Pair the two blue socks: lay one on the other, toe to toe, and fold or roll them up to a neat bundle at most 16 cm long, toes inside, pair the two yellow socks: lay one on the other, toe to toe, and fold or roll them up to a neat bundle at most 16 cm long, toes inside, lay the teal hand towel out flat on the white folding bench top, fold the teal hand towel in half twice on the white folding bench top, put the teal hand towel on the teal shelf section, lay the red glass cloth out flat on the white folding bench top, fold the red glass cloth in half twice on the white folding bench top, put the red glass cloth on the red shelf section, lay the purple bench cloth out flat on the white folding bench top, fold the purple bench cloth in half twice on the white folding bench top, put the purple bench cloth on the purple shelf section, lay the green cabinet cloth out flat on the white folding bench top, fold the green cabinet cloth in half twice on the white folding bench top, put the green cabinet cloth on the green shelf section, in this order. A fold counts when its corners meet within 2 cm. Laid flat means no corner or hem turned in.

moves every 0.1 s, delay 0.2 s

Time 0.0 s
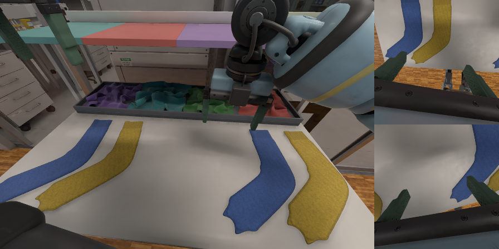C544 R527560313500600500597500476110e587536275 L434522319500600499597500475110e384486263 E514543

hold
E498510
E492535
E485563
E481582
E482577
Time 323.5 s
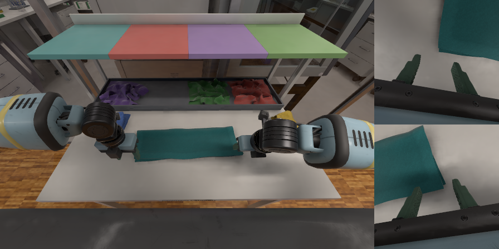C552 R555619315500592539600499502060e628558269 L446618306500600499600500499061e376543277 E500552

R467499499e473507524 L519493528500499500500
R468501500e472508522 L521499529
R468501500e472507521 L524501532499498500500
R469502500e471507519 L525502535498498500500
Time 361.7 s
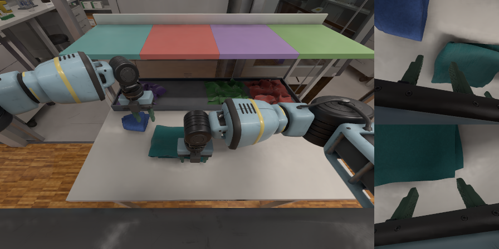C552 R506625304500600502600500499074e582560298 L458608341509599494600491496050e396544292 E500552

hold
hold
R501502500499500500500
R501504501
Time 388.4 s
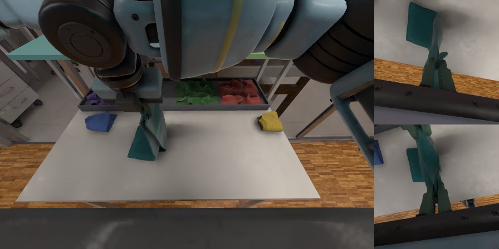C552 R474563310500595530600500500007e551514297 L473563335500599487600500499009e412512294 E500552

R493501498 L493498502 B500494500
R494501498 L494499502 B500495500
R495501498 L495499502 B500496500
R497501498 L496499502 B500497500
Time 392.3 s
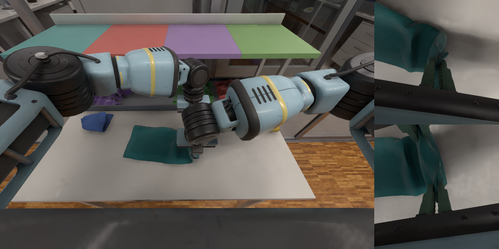C552 R508609310500596530600500500007e583538300 L507610334500599486600500499009e443538302 E500552

R518523499 L518522500
R514521499 L513519500
R510518500 L509516501
R507515500 L507515501
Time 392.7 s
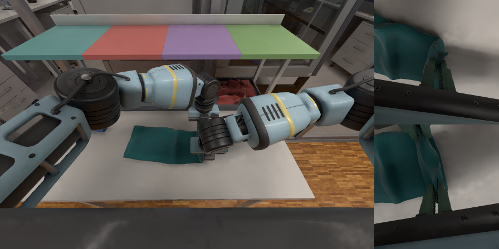C552 R518621310500596530600500500007e591544298 L516621334500599486600500499009e454546301 E500552

R505514500 L505513501
R505513499 L504512501
R504510499 L503509501
R503508499 L502506501
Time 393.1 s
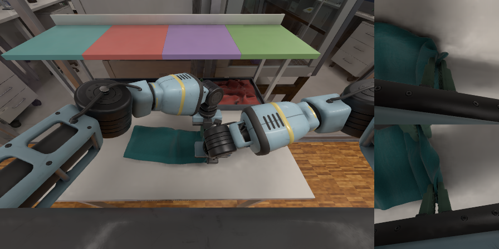C552 R521627310500596530600500500007e593548297 L520627334500599487600500499009e458551300 E500552

R503508499 L501504501
R502507499
hold
hold
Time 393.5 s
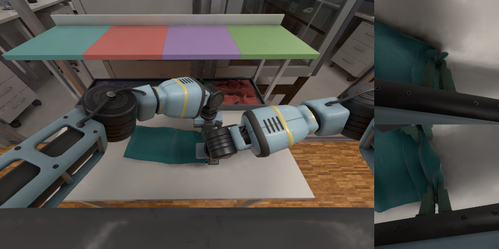C552 R522629311499595530600501500007e594550296 L521630334500599486600500499009e460553299 E500552

R503506499498500499504 L501501502501500500515
R505506499498500499515 L502501502501500500513
R506506499e501498500 L504501502
R506501500500500499510e502496500 L506500501501500499510
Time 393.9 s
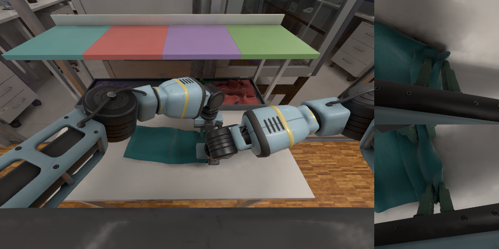C552 R522630310500596529600500500018e595549296 L521630334500599487600500499024e461553299 E500552

R507499500 L508500501e508498498
R508499500499501499511 L508499501500500500513
R509500500 L508499501500500500500
R508500500499500500507 L506500500500500500507
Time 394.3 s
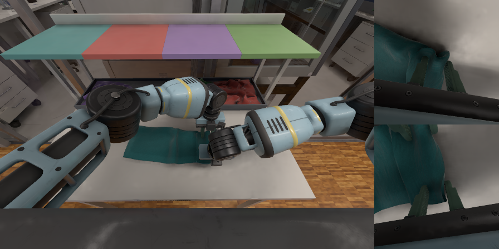C552 R525629310500596529600500500039e596548296 L524630335501599488600499499039e463553298 E500552

R506499500 L504499500
R504497500 L501497500
R503492499 L500493500
R502487499 L499488500
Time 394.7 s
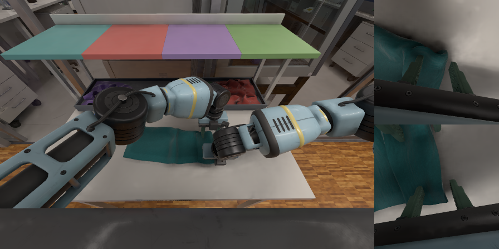C552 R528629309501596528600499499050e599548294 L526629335500599488600500499051e466553297 E500552

R502483499 L499483499
R502481498 L499479498
R502481498 L500479498
R502482499e502486499 L499480498
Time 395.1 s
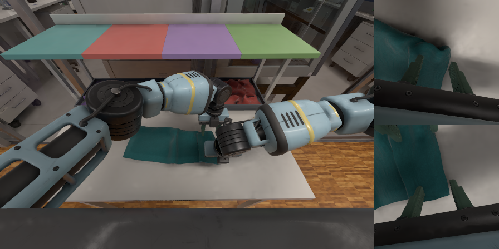C552 R529623309501596528600499500050e601545293 L526623334500599488600500499051e464550298 E500552

R504486500500499499500 L496483498500501500500e490485503
R505488500499497499505 L492484498501502499504e487484504
R505488500498494498500 L486483498502505499500
R506490500497491498497 L481484497503507500500
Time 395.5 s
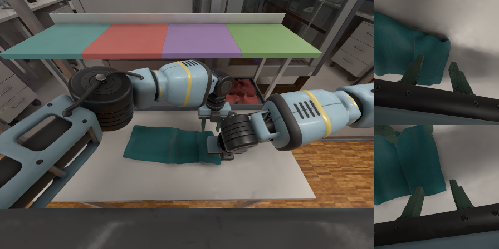C552 R530616308501596528600499501050e603539292 L524615333500599488600499498052e461544299 E500552

R507491500496489497500 L476485496503509500500
R508489499495487497500 L474484496503511500500
R508490499495486497500 L471486496504512500500
R508492500495485497500 L469487496504512499500
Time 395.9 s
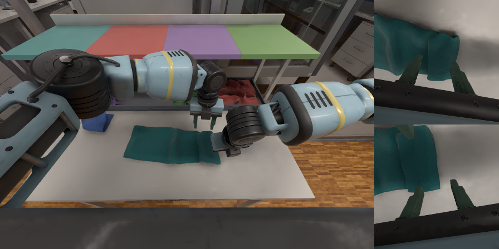C552 R533612309501597523599495515052e606535291 L516608332500600493599499487055e450537302 E500552

R508494500495485497500 L469489495503513499500e465485499
R508495500495485497503 L470492494502513500500
R507496499496486497500 L472495494502513500500
R506497500497487498500 L474496495501513500504
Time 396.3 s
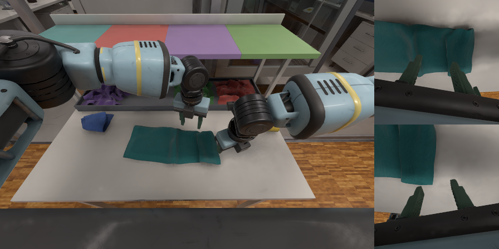C552 R537608308501599516593493537053e609532288 L503603330500600499595499468055e435530302 E500552

R505499500497486498500 L473499495500513500500
R505500500497486499500e503497497 L473501495500514500500
R505501501497486499500 L473502494500515500500
R505500501497485499500 L472502494500516501500e475498493
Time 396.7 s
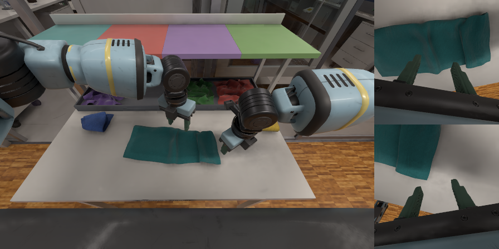C552 R539607308501599511582493556055e611531286 L491601328501600500587499450059e422528300 E500552

R506501501497484499500 L471504494500517501500e474499492
R505500501498483499500 L470503494500518500503e473500490
R504500502498483499500 L471503493499518500500
R504500502497484499500 L470504493499518500496
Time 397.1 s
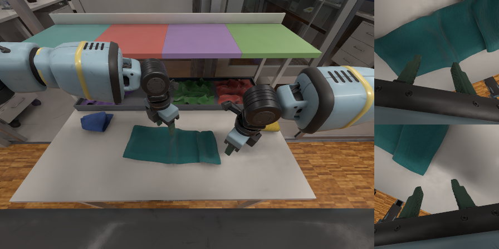C552 R541607308500600507567495574055e613531285 L479602325500600501572500430059e410528297 E500552

R505502501497485499500 L471507493500518501500
R505499502498484499500 L473503494501518501500
R505500502498485499500 L474503494500517501500
R504500502498486499500 L475504494499515500500
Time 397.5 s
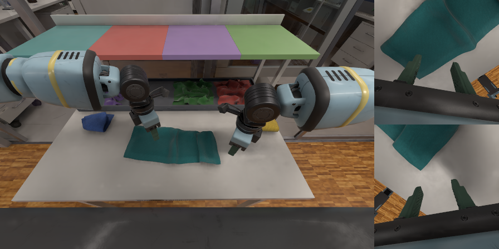C552 R543608310500600503547497588055e614532285 L466605323500600501550500413058e399530293 E500552

R503500502498488499500 L478504495500514500500e483500489
R502500502498489500500e500499500 L481504496500513500505
R503500501499491500500 L484502496500511500500
R502498502499493500500 L487501497500509500500
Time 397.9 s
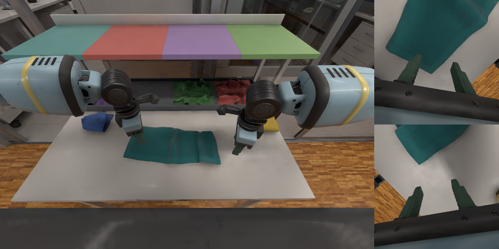C552 R545608310501600500529500596055e614531284 L456606320500600500529500404058e390530287 E500552

R501501500499495499500 L490504497500506501497
R501500501500496500500 L494502500500503501500
R501500500500498500500 L497500500
hold
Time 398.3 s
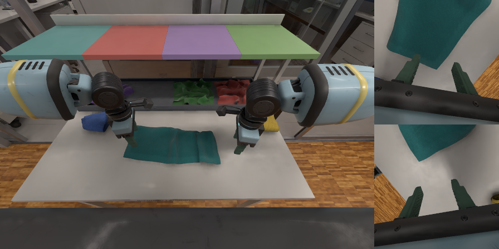C552 R545608311501600499519501598055e614531284 L451608319500600501518501402060e385531284 E500552

hold
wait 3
B497501500
B487505500
B474510500
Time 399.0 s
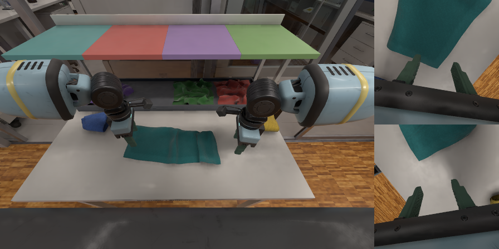C552 R546608311501600499518501598055e614532284 L451607319500600500517500402060e385531284 E500552

B461514500
B451517501
B444519501
B443520500
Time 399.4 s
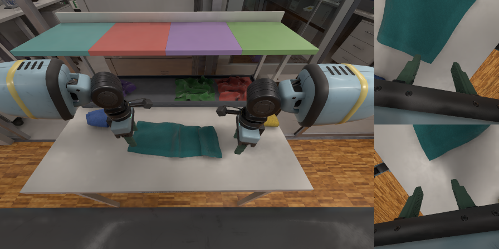C552 R546608310501600499518501598055e614531283 L451608319499600500517500402060e385531283 E500552

B446520500
B451518500
B461514500
B472510500
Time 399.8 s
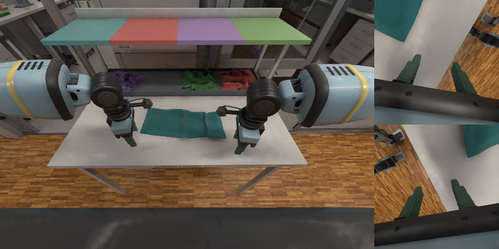C552 R546608311501600499518501598055e614532284 L451607319500600500517500402060e385531284 E500552

B486505500
hold
hold
R501502507501499500503 L501502507501501500503 B500500500
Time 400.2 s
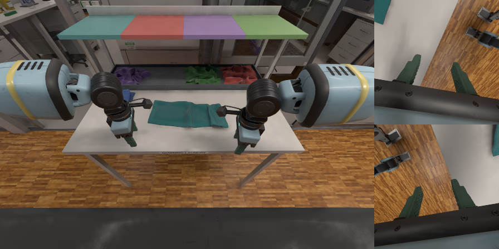C552 R546607311501600499518500598055e615532285 L451607319500600501517501402060e385532285 E500552

R501501510503499500495 L501501509503501500495
R501502517506498500500 L501502516505502501500
R503504527508497499496 L502504526507503501493
R505507536509496499500 L504507535509504501500
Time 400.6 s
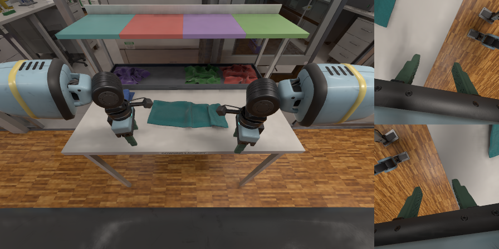C552 R546608313501600501517499599053e614532284 L451608321500600502516502401059e385532284 E500552

R505507540511496500497e496502504 L504507540511505501497e512503509
R504507542512496500500 L504508542512505501500e514503510
R504507544513495499500 L504508543512505501497e514505510
R504509545513495499500 L504509544512505501500e514507510
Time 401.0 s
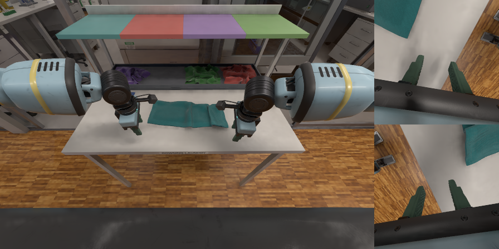C552 R548610327502599514512486598046e613533285 L452610335499599515511515402049e390533287 E500552

R504512543512495499496 L503511544512505501497e514511510
R503509541511496500500 L504508540511504501500e514510508
R503509536509497500500 L504509534509503501497e514509508
R502510529507497500500 L503511527507502500500e512510507
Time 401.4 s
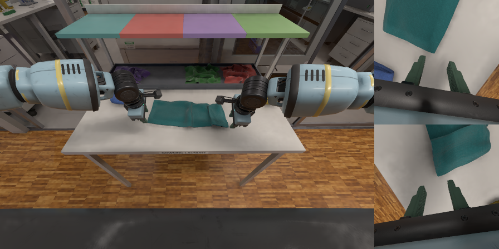C552 R549614345501595532504468595042e609535288 L454613353499595532503532405043e396536292 E500552

R502512521504498500500 L501512521504502500500
R501510516 L500510516
R500516509501500500503 L500515510501500500500
R500517508 L500517508
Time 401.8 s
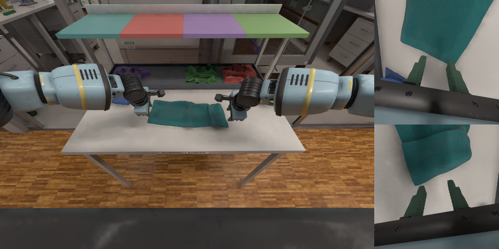C552 R551618358500591541500459591042e606539290 L455618366500591541499541409040e401540295 E500552

R500518508500500500496 L500518507
R500518506500500500500 L500518506
R500516504 L500516505
R500512503 L500512503
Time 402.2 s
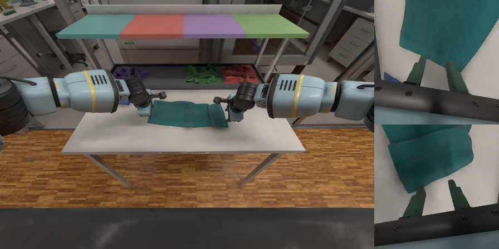C552 R551625363500591542500458591040e603544292 L456625370500591542499542409040e405545296 E500552

R500509502 L499509502
hold
hold
hold
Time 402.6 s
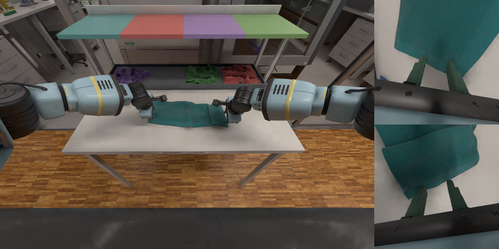C552 R551630364500591542500458591039e602547294 L456629372500591542499542409040e407549298 E500552

R501508500 L499507499
R501508498 L499507497
R502508495 L499506493
R502508491 L498506489e495496498
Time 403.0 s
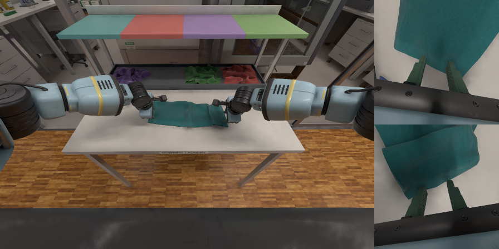C552 R551630364500591542500458591039e602547294 L456629372500591542499542409039e407549298 E500552

R503508486 L497506485
R503508483 L498507481
R504508481 L498507479
R504508480 L497507477
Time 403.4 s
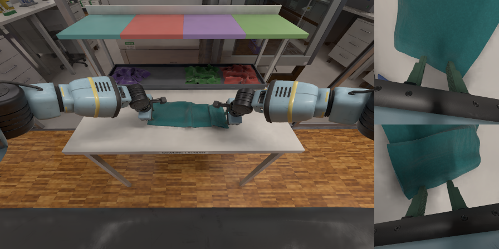C552 R551630361499591542501458591038e604547292 L455630368500591542499542409039e404547296 E500552

R505509479e509498494 L497507476
R505509477 L497507474
R505509476 L497506473499500501500
R505509475 L497506472
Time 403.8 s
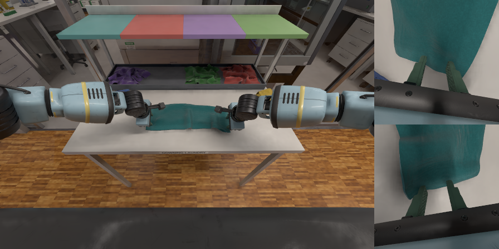C552 R552630354499590543501457590038e608546290 L455630359500591543499543409038e399546294 E500552

R505510474 L497507471
R504510475 L497507472
R504510475 L497507472e491499494
R505510475499500499500 L497507473
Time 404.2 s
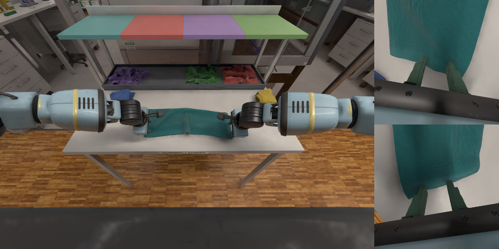C552 R553630345499590543501457590038e613546286 L454630349500590543499543410038e393546291 E500552

R505510476 L497507474
R505510478 L497507475
R505511480 L496508477
R504511481e504502498 L497508479
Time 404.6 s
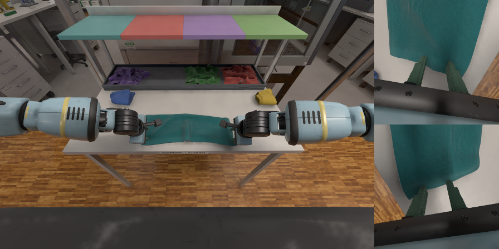C552 R554630336499590544501456590037e617547283 L453631338500590543499543410038e389546288 E500552

R504511483e502502499 L497508482e496503497
R504510485 L498508484
R504511489 L498508488
R503511492 L498508492
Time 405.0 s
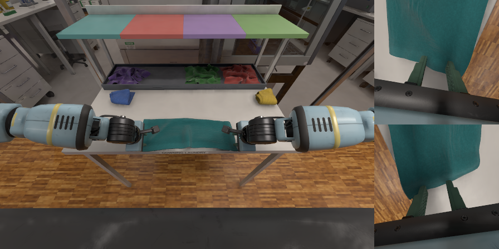C552 R555629330499590544501456590037e620546281 L453630330500590543499543410038e386545286 E500552

L498508495
R503511495 L498508496
hold
hold
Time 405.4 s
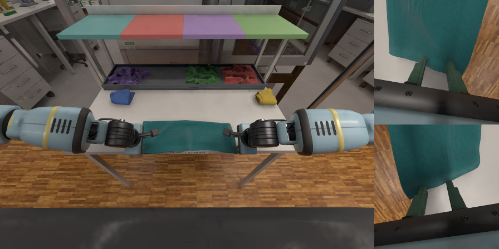C552 R555630328499590544501456590037e620546280 L452630328500590543499543410038e385546285 E500552

hold
R503505494500501498500 L496501496501500501500
R503499492503501497500 L493495495503500501500
R502493490506500498500 L492489494507500501500
R501489490508500498500 L493486494509500501500
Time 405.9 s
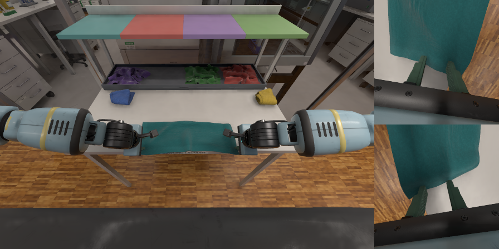C552 R555629326500590544501456590039e621546279 L451629326499590544499544410040e385545285 E500552

R501492488510500499500 L496490491511500500500
R500498486512500499500 L498497488512500500500
R500501484513500499500 L500502485512500500500
R501501483514500500500 L500503483514500500500
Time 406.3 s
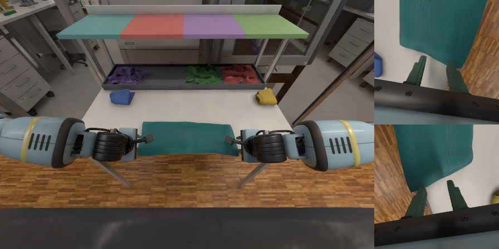C552 R556626321502583556500444583040e623547277 L449625323499583556499556417040e380546281 E500552

R501502482514500500500 L500502482515500500500
R500502483515500500500 L500502482514500500500
R499503486514499500500 L500503485514500500500e499526492
R499503490513499500500e500524492 L500504488513500500500e500527492
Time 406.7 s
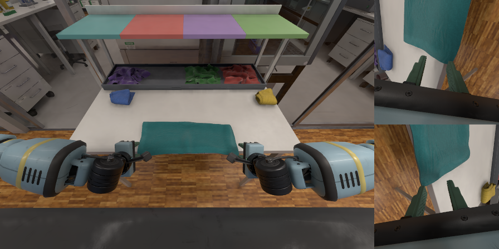C552 R556626314502570571499428570040e625555274 L449625315499570572499572430040e378554278 E500552

R500505493512500500500e499525492 L500505493512500500500e500526491
R501508495512500500500e499526491 L500508496512500500500e501527490
R500510497512500500500e498525490 L499510497512500500500e503524491
R500513497511500500500e496524491 L500512497511500500500e503524490
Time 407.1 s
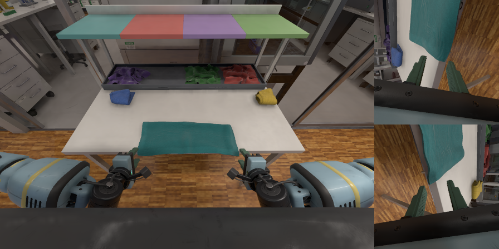C552 R556628310502555584499416555040e625564271 L449627311499555584499584445040e378565275 E500552

R500514497510500500500e496523491 L500513498510501500500e503524489
R500513498509500500500e497521489 L500513498509500500500e504520491
R500510499507499500500e497516492 L500510499507500500500e505513496
R500507499504499500500 L500506499504500500500
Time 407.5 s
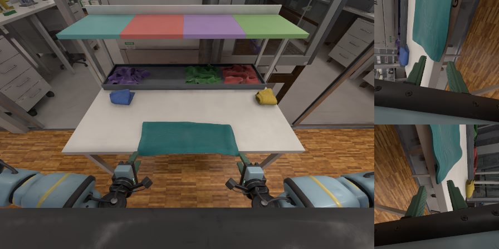C552 R556633308502541591499409541040e624574267 L449632310500541591499591459040e379575270 E500552

R499504499502500500500 L500504499
L500502500501500500500
L500501500
hold
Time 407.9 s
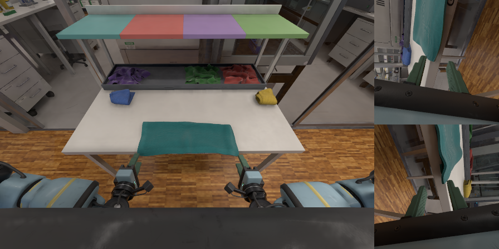C552 R555635308501535594499406535040e622579265 L449634310499536593499593464040e381579269 E500552

hold
hold
R500499503 L500501504
R499498507 L500501509
R498497511 L501501513
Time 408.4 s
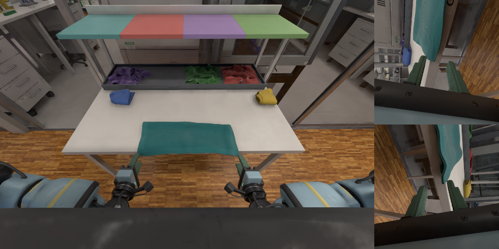C552 R555635308502535594499406535040e622579265 L449634310500535594499594465040e381579269 E500552

R496496513501499501500 L501502515
R496495513 L500502514
R498496511 L500502510
R499498508 L500503506
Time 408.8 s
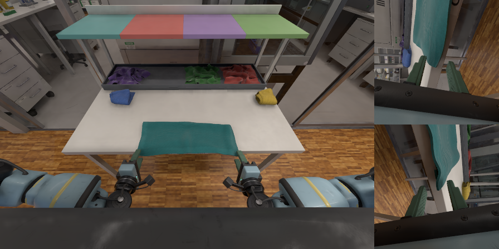C552 R554634313501534594499406534040e622578266 L449635315500535594499594465040e381578270 E500552

R500499506 L501504502
R500499505 L500506500
R500500504 L500506499
L500505499
